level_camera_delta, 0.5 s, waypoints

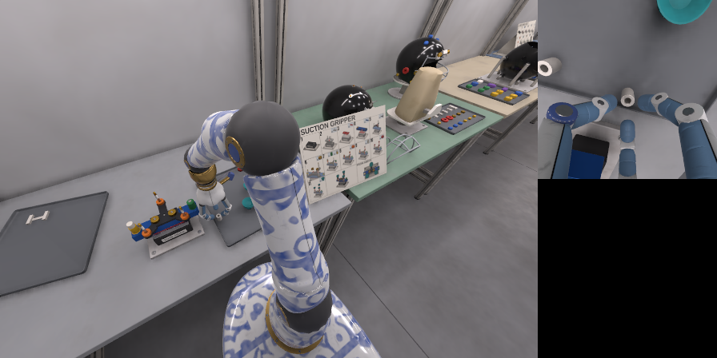R -187 604 403, 0 100 0, 34 0 -94, 28, tips 0 -22 147, 19 11 146, -19 11 146. Base. Head -30 47. Camera 657, 0 73 68, 100 0 0

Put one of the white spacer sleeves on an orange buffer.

R502525500500500500501i500500500m500500500
